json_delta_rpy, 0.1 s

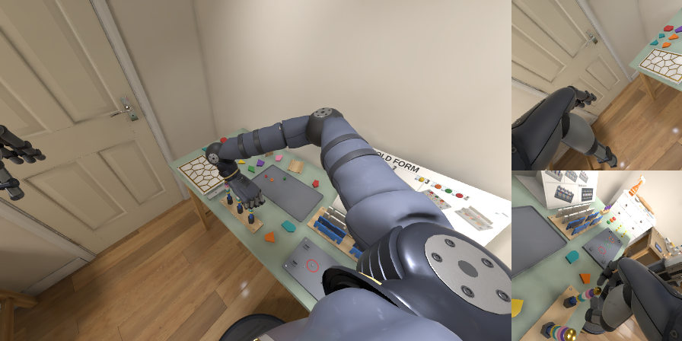R 452 -217 148, 0 0 -100, -88 -47 0, 12, tips 18 28 106, 17 66 108, 7 44 74, -10 40 66, -21 39 59. L 549 217 439, 0 0 -100, -100 0 0, 96, tips 15 12 123, 21 -106 124, 4 -106 125, -13 -107 122, -28 -104 102. Base. Head -31 44. Camera 121 -42 667, 62 -37 -69, -51 -86 0

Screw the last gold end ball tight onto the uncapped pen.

{"right": {"position": {"x": -0.6, "y": -0.6, "z": 0.1}}}
